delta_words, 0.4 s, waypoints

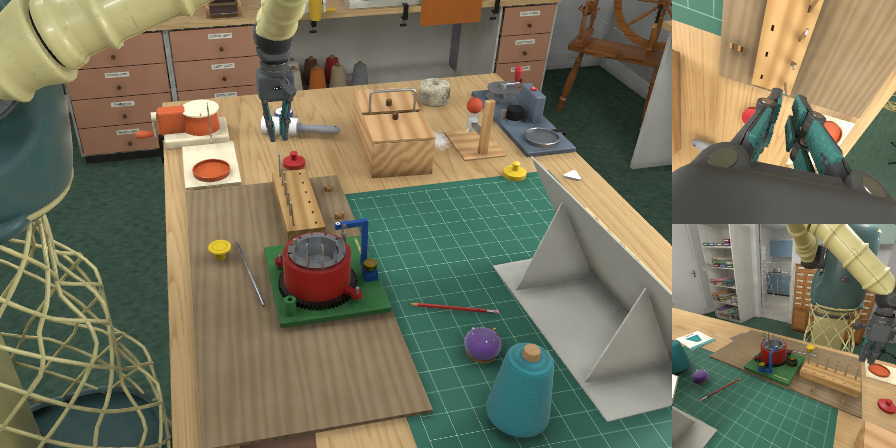R -135 753 1425, 0 100 -1, -97 -1 -23, 16. Base. Camera 919, 0 58 81, 100 0 0

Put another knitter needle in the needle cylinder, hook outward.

R left 2 down 62 away 5 tipaway 1 cw 1 B500500500
